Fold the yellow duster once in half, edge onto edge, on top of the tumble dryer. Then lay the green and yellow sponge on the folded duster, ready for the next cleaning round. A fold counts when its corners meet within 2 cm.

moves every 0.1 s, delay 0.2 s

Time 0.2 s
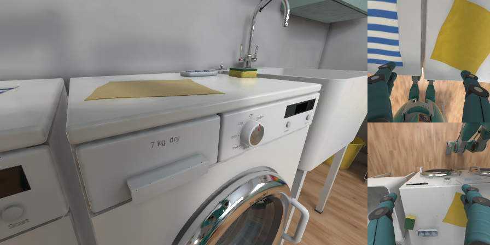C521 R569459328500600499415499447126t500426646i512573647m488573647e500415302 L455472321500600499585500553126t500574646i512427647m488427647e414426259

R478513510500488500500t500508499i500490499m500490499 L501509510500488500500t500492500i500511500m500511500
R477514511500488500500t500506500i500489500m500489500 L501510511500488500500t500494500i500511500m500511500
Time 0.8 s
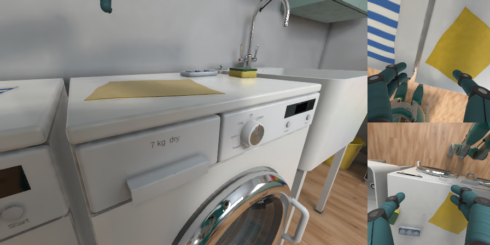C521 R555467335500600499432499427086t500445646i512548647m488548647e491422297 L456478327500600499568501574088t500556646i512451647m488451647e419429263

R477514511500488501500t500509500i500488500m500488500 L501511510500488500500t500492500i500511500m500511500
R477514510501489501500t500509500i500488500m500488500 L501510510500489500500t500491500i500512500m500512500
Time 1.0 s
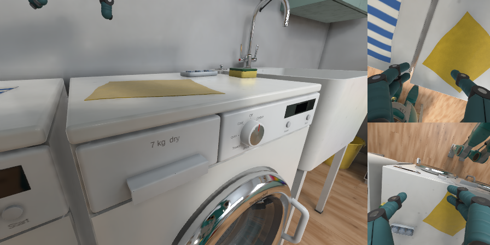C521 R551469337501600499437500422078t500448646i512543647m488543647e489424296 L456480329500600500562500578080t500553646i512456647m488456647e420430264

R477514511501489500500t500509500i500490500m500490500 L501510511500489500500t500491500i500512500m500512500
R477514511500488500500t500509500i500495500m500495500 L501510511500488500500t500491500i500505500m500505500
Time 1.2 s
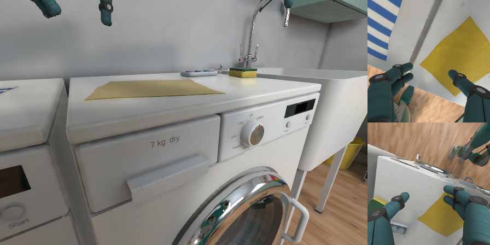C521 R546472339500600499445499417066t500453646i512536647m488536647e487425295 L457482331500600499555500583068t500548646i512462647m488462647e422431265

R477514511500488500500t500511500i500497500m500497500 L502511510500488500500t500489500i500505500m500505500
R478515511500488500500t500512500i500498500m500498500 L502511510501489500500t500488500
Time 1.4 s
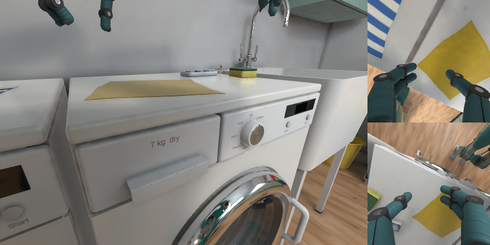C521 R541475342500600499452500412054t500458646i512530647m488530647e485428293 L457484334501600499548500588056t500542646i512469647m488469647e423433267

R478515510500488500500t500507499i500492499m500492499 L501511510501489500500t500496499i500506499m500506499
R477515510500488501500t500503500i500499500m500499500 L501511510500488500500t500487496i500512497m500512497
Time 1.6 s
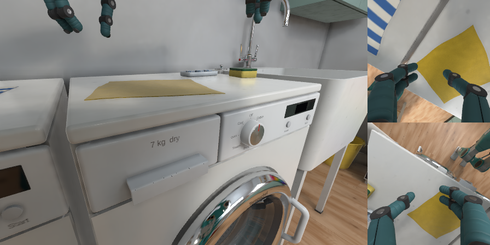C521 R536479344501600499460500408047t500465646i512529647m488529647e483430292 L457487336501600499540500592048t500536646i512471647m488471647e426434268

R477516510500489501500t500508498i500495499m500495499e495506495 L501511510500488500500t500497500i500500499m500500499
R478516511501489500500t500501500i500503500m500503500 L502511510500488501500i500496501m500496501
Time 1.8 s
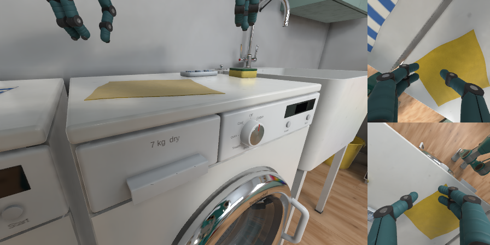C521 R531482347501600499469499405038t500470645i512525646m488525646e481433291 L457489338501600500532500595040t500531646i512474647m488474647e427436269

R478516510501488500500 L502511509500488501500
R479516510500488500500 L501511509500489500500t500501500
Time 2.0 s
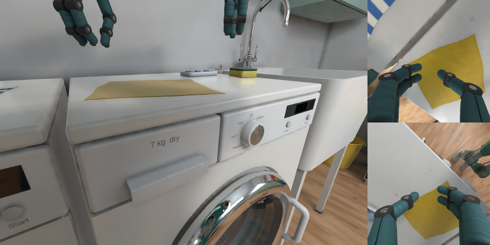C521 R526485349500600499477499403034t500473645i512524646m488524646e480434290 L458491340500600500523500597032t500527645i512477645m488477645e430438270

R479517510500489500500 L500511509501489500500i500499500m500499500
R479517510500489500500 L501512509501488500500
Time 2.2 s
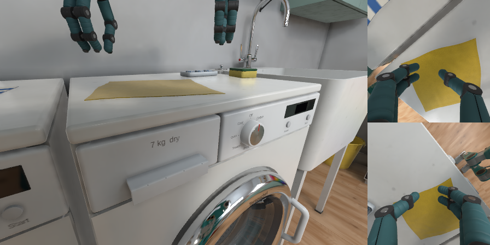C521 R521489351500600500486500401037t500472645i512526646m488526646e479437289 L458494342500600499514501599038t500528646i512473647m488473647e433439272

R479518510500488501500 L501511509500488500500
R480518510500488501500 L502512509500489500500
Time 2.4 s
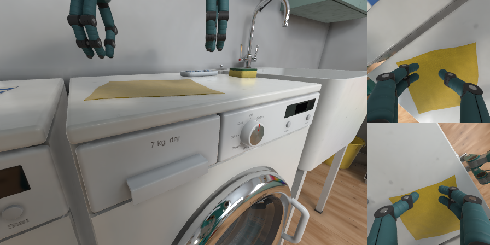C521 R517493354501600500494500400039t500471645i512527646m488527646e478439289 L458496344500600500506500600039t500528645i512473647m488473647e435441273

R480519509500488500500 L502512508500489500500
R483516507501488500500 L501511507500488500500
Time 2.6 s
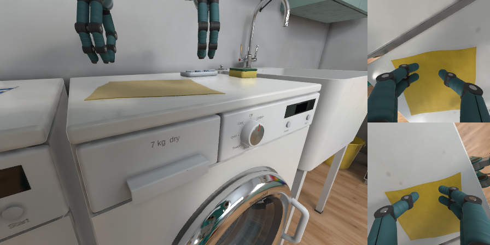C521 R512497356500600499504499400039t500471645i512527646m488527646e477441289 L459499346500600500497500600039t500528645i512473647m488473647e438444274

R488512506501489500500 L500508505500488500500
R493507504500492500500 L500504503501492500500
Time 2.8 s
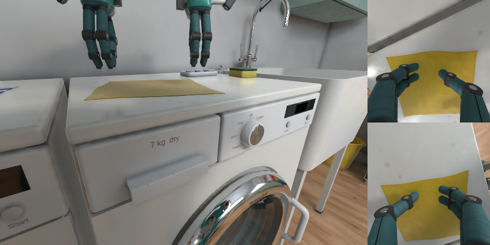C521 R508501358501600499513499401039t500471645i512527646m488527646e477444289 L459502348500600499488501599039t500528645i512473647m488473647e441446275

R497503501
L500500500500499500500
